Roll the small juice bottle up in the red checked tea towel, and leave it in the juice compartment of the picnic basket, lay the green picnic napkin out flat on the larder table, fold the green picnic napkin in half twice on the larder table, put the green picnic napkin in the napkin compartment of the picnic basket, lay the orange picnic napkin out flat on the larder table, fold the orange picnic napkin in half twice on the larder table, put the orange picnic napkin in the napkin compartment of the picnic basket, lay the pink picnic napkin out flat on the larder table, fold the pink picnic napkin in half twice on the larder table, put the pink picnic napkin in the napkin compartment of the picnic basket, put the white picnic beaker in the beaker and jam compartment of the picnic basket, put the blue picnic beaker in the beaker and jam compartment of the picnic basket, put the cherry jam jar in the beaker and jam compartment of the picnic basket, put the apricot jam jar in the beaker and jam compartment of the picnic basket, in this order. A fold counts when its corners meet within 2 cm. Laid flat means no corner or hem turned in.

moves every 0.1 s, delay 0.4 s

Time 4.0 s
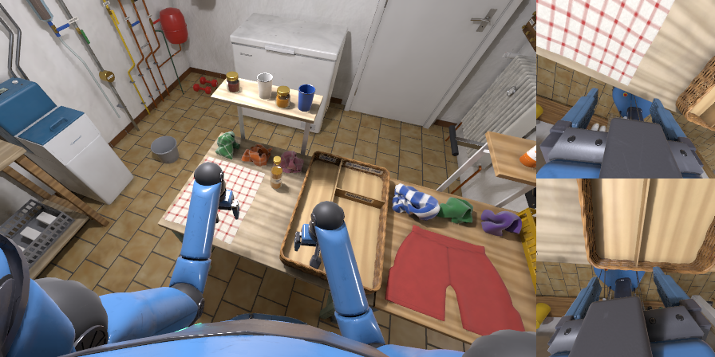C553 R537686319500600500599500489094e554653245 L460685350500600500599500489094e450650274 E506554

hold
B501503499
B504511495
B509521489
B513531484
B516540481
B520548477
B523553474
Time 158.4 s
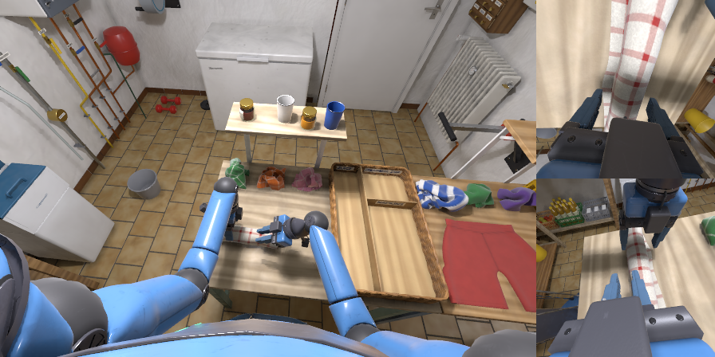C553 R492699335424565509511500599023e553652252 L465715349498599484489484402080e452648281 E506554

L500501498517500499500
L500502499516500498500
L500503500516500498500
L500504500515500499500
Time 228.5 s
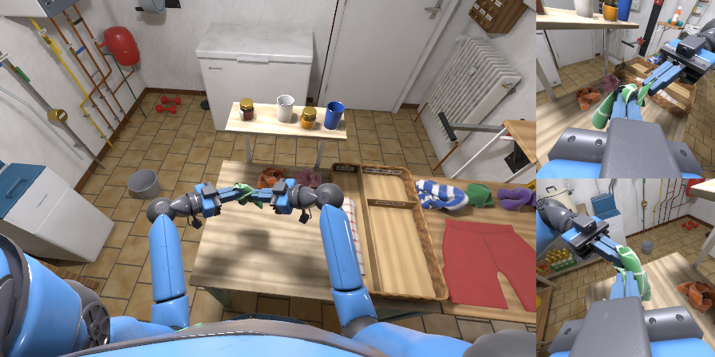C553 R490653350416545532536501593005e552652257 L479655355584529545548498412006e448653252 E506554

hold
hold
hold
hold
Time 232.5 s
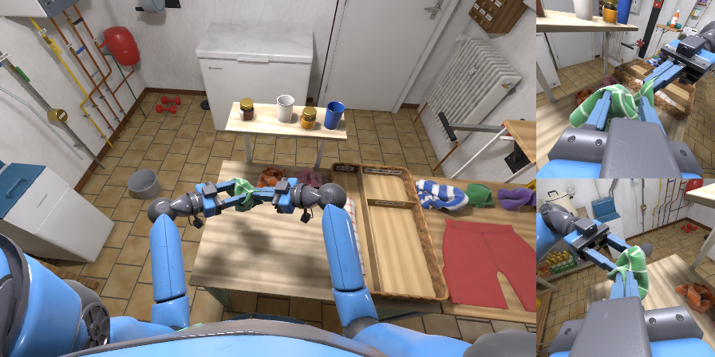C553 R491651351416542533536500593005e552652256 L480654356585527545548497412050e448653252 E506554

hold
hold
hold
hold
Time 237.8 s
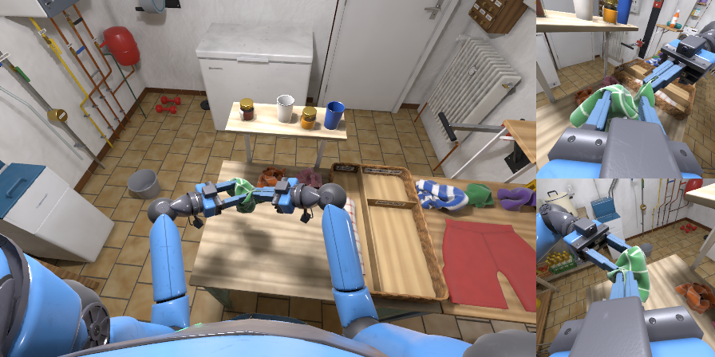C553 R491651351416542533537500593005e552652256 L480654356585527545548497412050e448653252 E506554

hold
hold
hold
hold
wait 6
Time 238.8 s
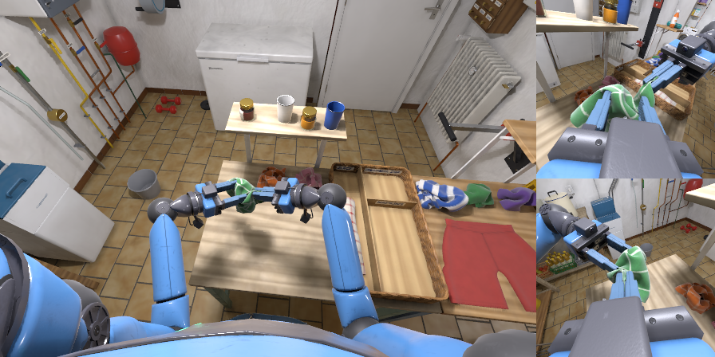C553 R491651351416542533536500593005e552652256 L480654356585527545548497412050e448653252 E506554

hold
hold
hold
hold
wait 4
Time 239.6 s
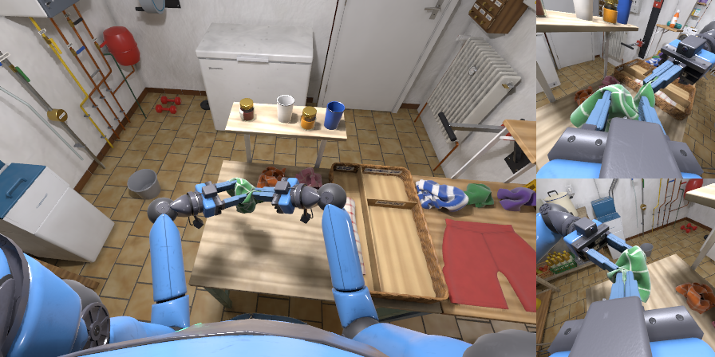C553 R491651351416542533537500593005e552652256 L480654356585527545548497412050e448653252 E506554

hold
hold
hold
hold
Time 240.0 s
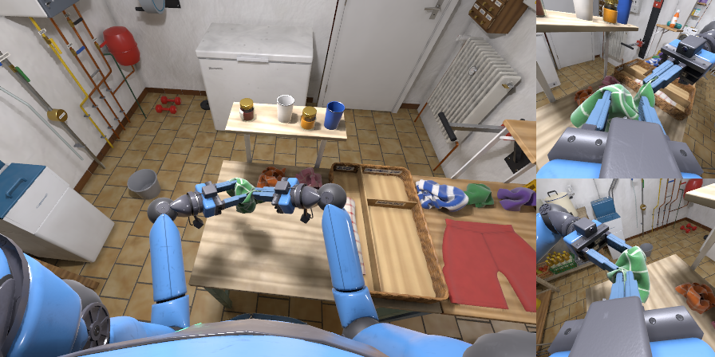C553 R491651351416542533536500593005e552652256 L480654356585527545548497412050e448653252 E506554

hold
hold
hold
hold
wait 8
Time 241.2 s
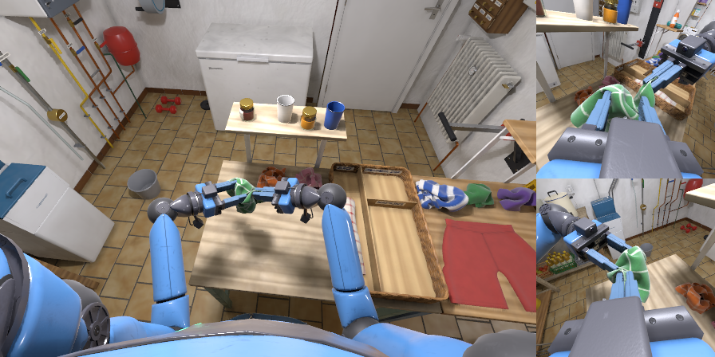C553 R491651351416542533537500593005e552652256 L480654356585527545548497412050e448653252 E506554

hold
hold
hold
hold
hold
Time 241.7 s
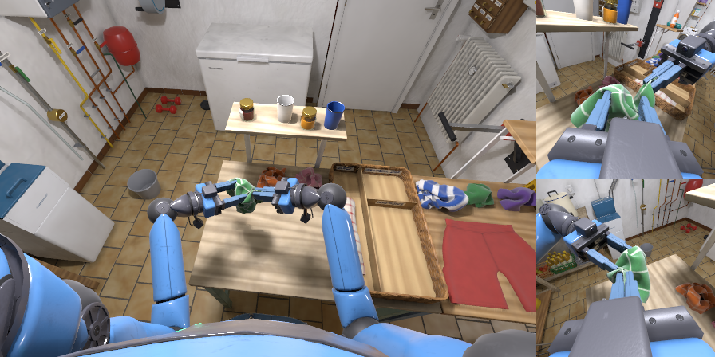C553 R491651351416542533536500593005e552652256 L480654356585527545548497412050e448653252 E506554

hold
hold
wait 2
L493507498
R501499499 L486513497
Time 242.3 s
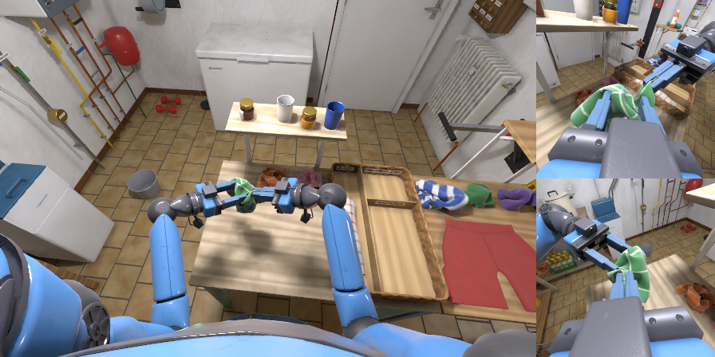C553 R491651351416542533536500593005e552652256 L480654356585527545548497412050e448653252 E506554

R502497499500500499500 L486510496500500501500
R502495500500501498500 L488504495
R503492500499500497500 L486501492499500502500
R504490499498499496500 L482502490499500503500
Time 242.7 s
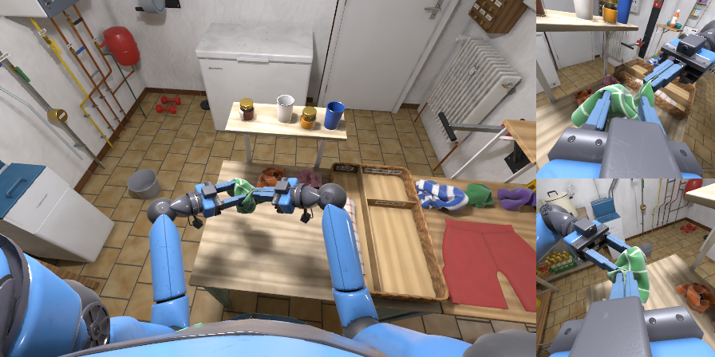C553 R491651351416542533536500593005e552652256 L477656355585527545548497412050e448653252 E506554

R505488499498499496500 L479502490499500503500
R505488500498500496500 L478502490500500503500
R505488500498500496500 L480504490500501503500
R505489500498499495500 L482506489499501503500
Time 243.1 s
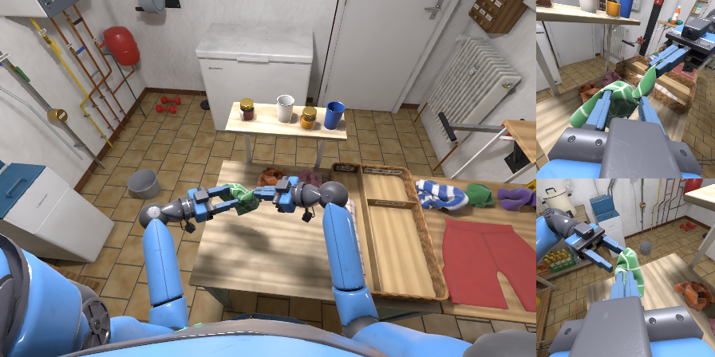C553 R492649350417546532536500593005e552651258 L471658352584529545548498412050e449653251 E506554

R505488500499499495500 L485511489498501503500
R504488500499499496500 L488516489499501503500
R502488499498499496500 L490519488499501503500
R501488499498499496500 L492520488498501503500
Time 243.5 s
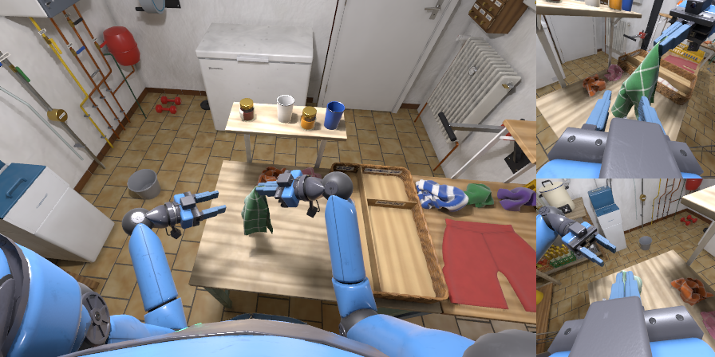C553 R494644350420551531536500593005e552651262 L463659348583533545548499412050e449653251 E506554

R502488499499499496500 L492520490498501503500
R503488500499500496500 L491520491498501503500
R502488500499500497500 L491521490498501503500
R502489499499499496500 L492521490498502503500
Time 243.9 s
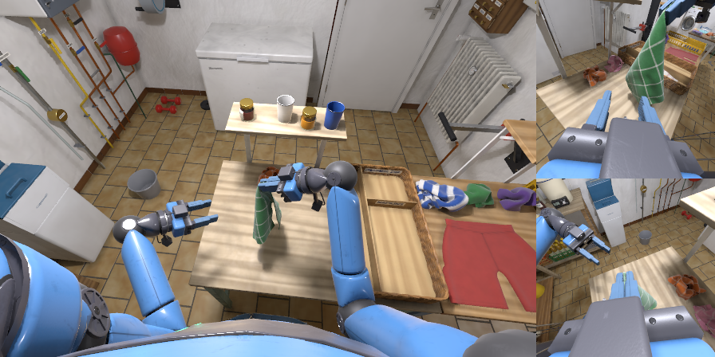C553 R496639350423557529535500594005e551649267 L456666343582537543547500412050e450652250 E506554

R503489499498499496500 L493520490499502503500
R503490499498499497500 L494518490499501503500
R502492499499499497500 L495515492499500503500
R502494499 L496511494499501502500
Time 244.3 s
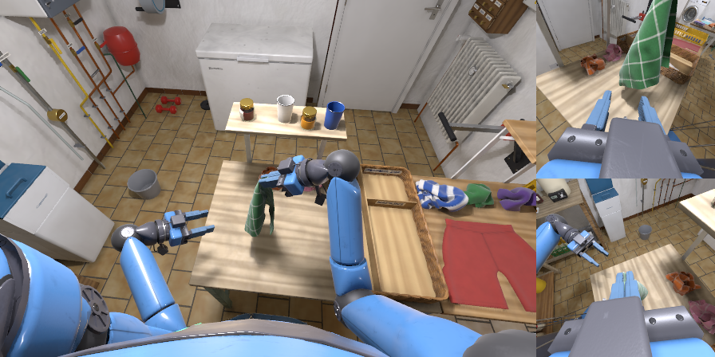C553 R497633350427563527534500594005e550647274 L452676338581542540545499411050e451652249 E506554

R501496500500500499500 L497506497
L498503499
hold
hold
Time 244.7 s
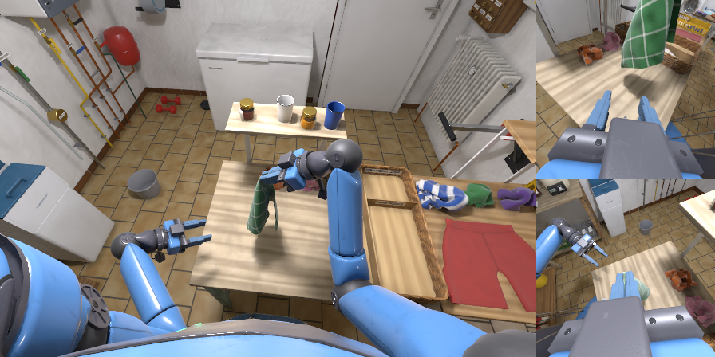C553 R498629349429566524533500594005e549645278 L450683335580546539544500410050e452652249 E506554

hold
hold
hold
hold
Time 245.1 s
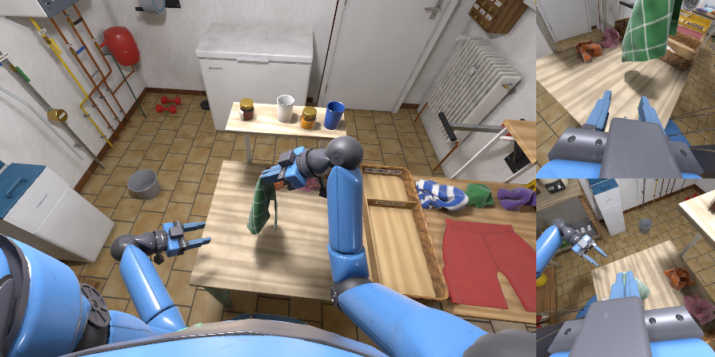C553 R498628349430567524533500595005e549645279 L449685334580547538543500410050e452652249 E506554

hold
hold
hold
hold
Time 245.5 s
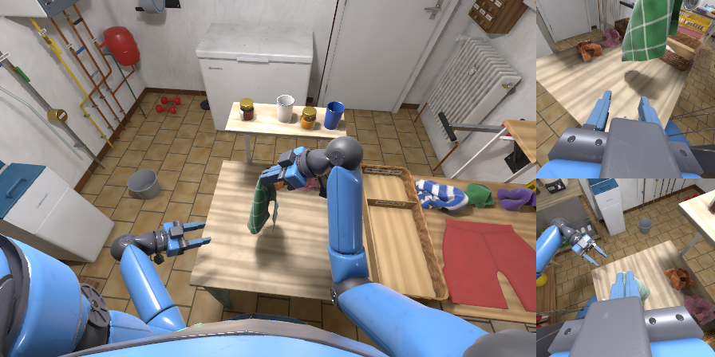C553 R498628349430567524533500594005e549645279 L449685334580547538543500410050e452652249 E506554

hold
hold
hold
hold
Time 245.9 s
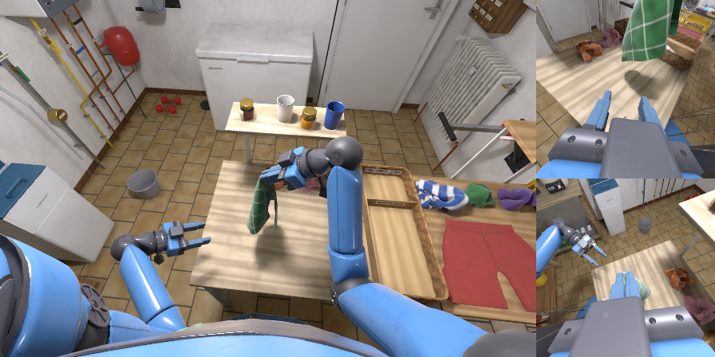C553 R498628349430567524533500595005e549645279 L449685334580547538543500410050e452652249 E506554

hold
hold
hold
hold
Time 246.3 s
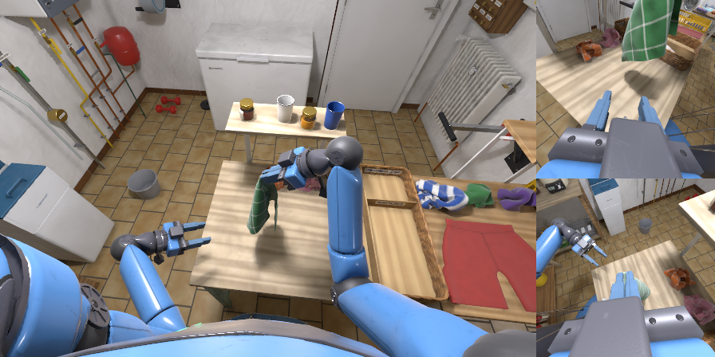C553 R498628349430567524533500594005e549645279 L449685334580547538543500410050e452652249 E506554

hold
hold
hold
hold
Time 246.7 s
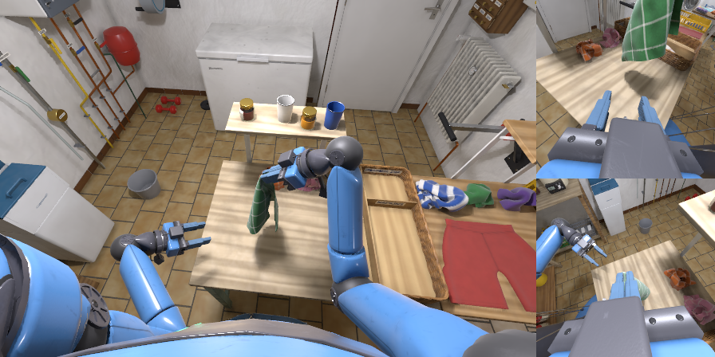C553 R498628349430567524533500594005e549645279 L449685334580547538543500410050e452652249 E506554

hold
hold
hold
hold
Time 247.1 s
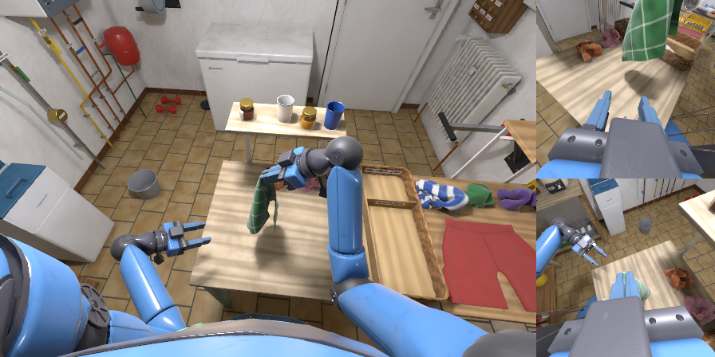C553 R498628349430567524533500594005e549645279 L449685334580547538543500410050e452652249 E506554

hold
hold
hold
hold
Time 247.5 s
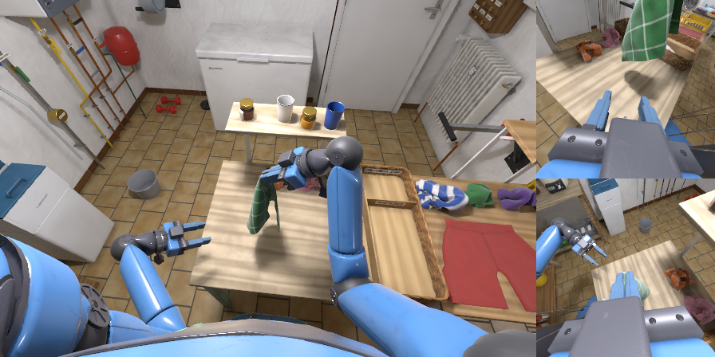C553 R498628349430567524533500594005e549645279 L449685334580547538543500410050e452652249 E506554

hold
hold
hold
hold
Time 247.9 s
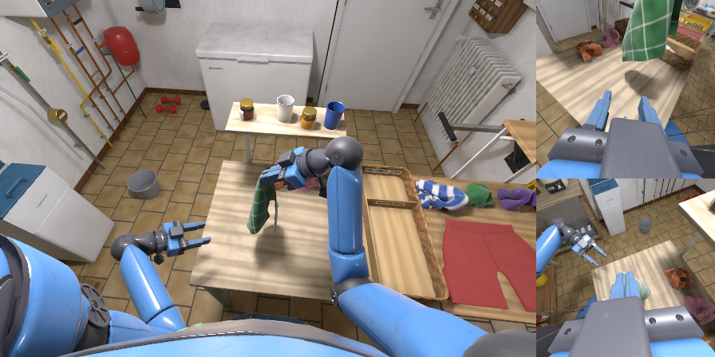C553 R498628349430567524533500595005e549645279 L449685334580547538543500410050e452652249 E506554

hold
hold
hold
hold
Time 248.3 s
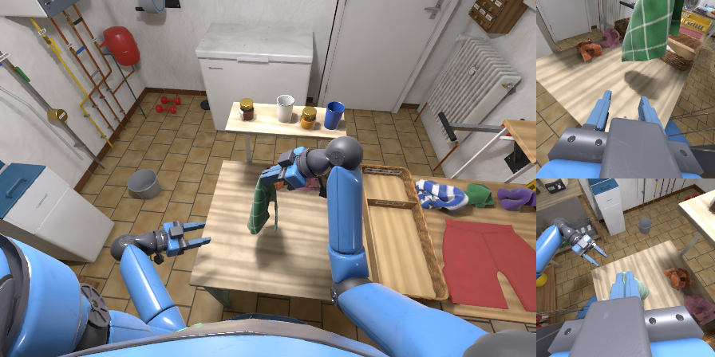C553 R498628349430567524533500595005e549645279 L449685334580547538543500410050e452652249 E506554

hold
hold
hold
hold
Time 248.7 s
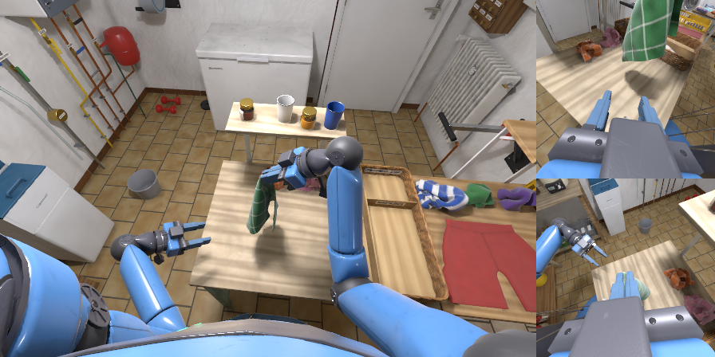C553 R498628349430567524533500594005e549645279 L449685334580547538543500410050e452652249 E506554

hold
hold
hold
hold
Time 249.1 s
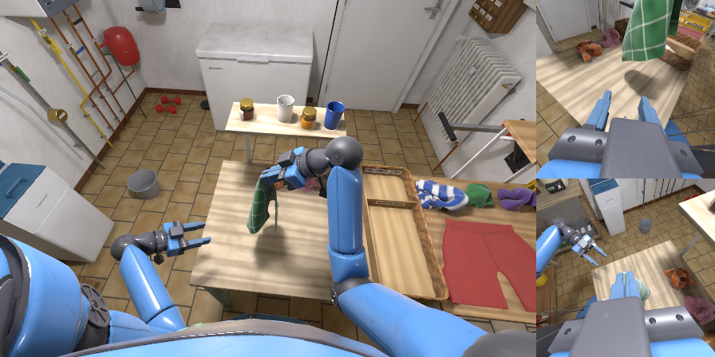C553 R498628349430567524533500594005e549645279 L449685334580547538543500410050e452652249 E506554

hold
hold
hold
hold
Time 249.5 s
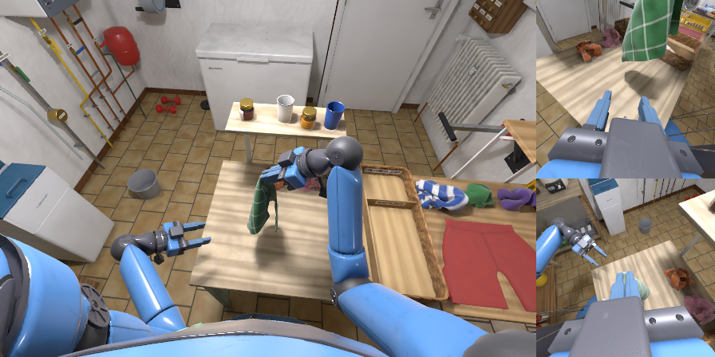C553 R498628349430567524533500594005e549645279 L449685334580547538543500410050e452652249 E506554

hold
hold
hold
hold
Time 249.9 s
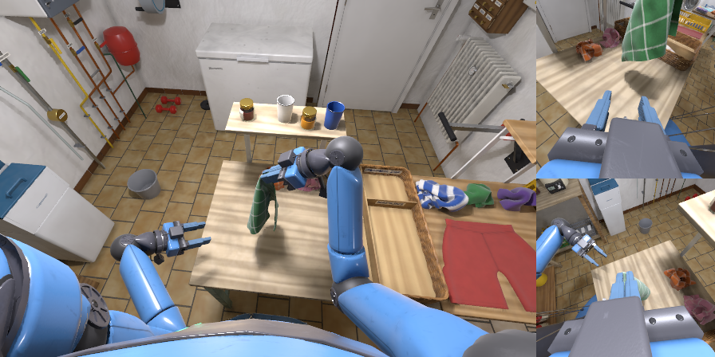C553 R498628349430567524533500594005e549645279 L449685334580547538543500410050e452652249 E506554

hold
hold
hold
hold
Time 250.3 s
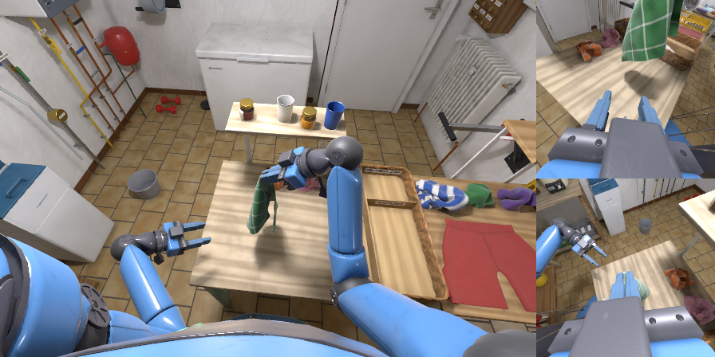C553 R498628349430567524533500594005e549645279 L449685334580547538543500410050e452652249 E506554

hold
hold
hold
hold
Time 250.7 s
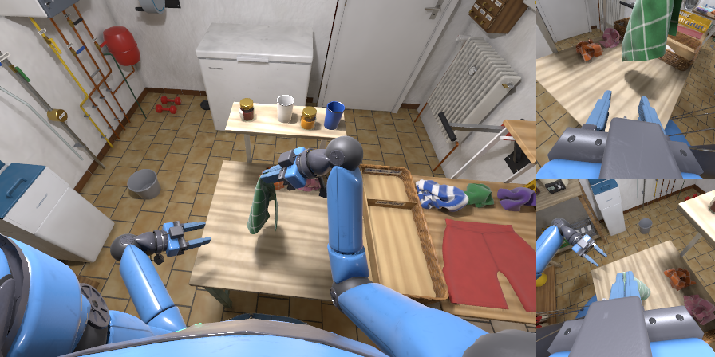C553 R498628349430567524533500594005e549645279 L449685334580547538543500410050e452652249 E506554

hold
hold
hold
hold
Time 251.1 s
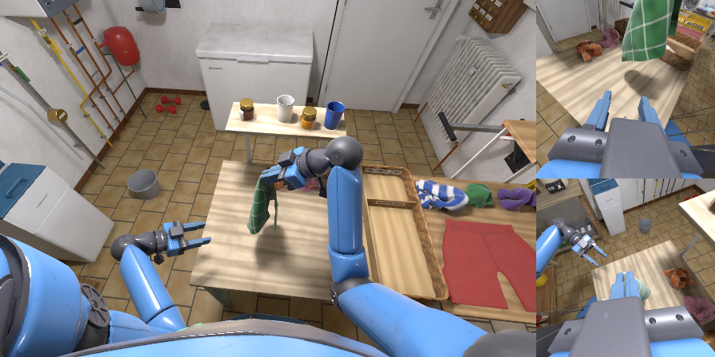C553 R498628349430567524533500594005e549645279 L449685334580547538543500410050e452652249 E506554

hold
hold
hold
hold
hold
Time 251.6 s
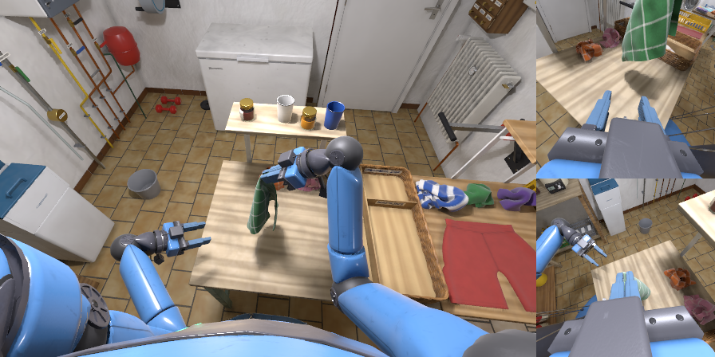C553 R498628349430567524533500594005e549645279 L449685334580547538543500410050e452652249 E506554

hold
hold
hold
hold
hold
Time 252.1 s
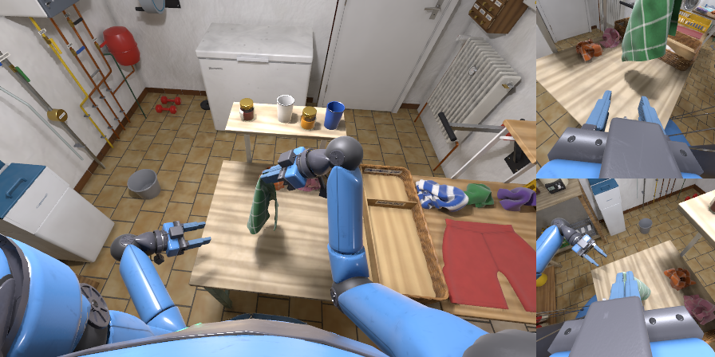C553 R498628349430567524533500594005e549645279 L449685334580547538543500410050e452652249 E506554

hold
hold
hold
L500499500500500500486
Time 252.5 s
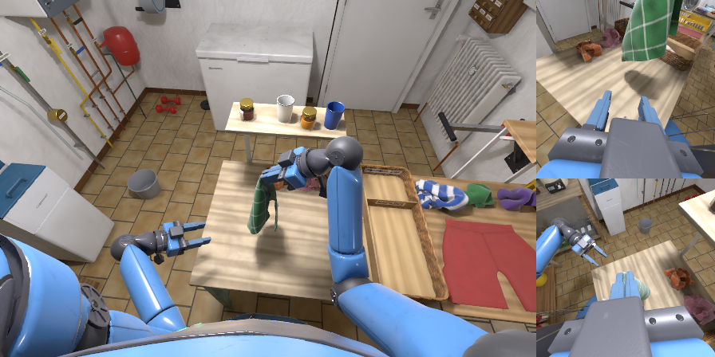C553 R498628349430567524533500594005e549645279 L449685334580547538543500410050e452652249 E506554

R500500500500501500500 L501499500
R500500501500503500500 L502498500500500499500
R501499501500505500500 L504497500501500498500
R501499502500508500500 L506496501502501497500
R501499503500511500500 L508495501502501496500
R501500504500513500500 L509495501502501495500
